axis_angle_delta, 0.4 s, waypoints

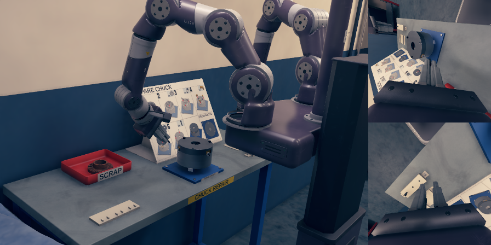R 345 -264 120, 0 1 -100, 52 85 1, 20. L 374 188 173, 2 -71 -71, -2 71 -71, 4. Base. Camera -486 1050 616, 64 -71 -30, -73 -68 7

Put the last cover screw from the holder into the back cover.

right position: -0.7 -11.5 -4.0; rotation: -0.01 -0.01 1.00 27.3
left position: 0.0 -0.1 0.0; rotation: -0.15 -0.85 0.50 0.1; gripper: 0.0
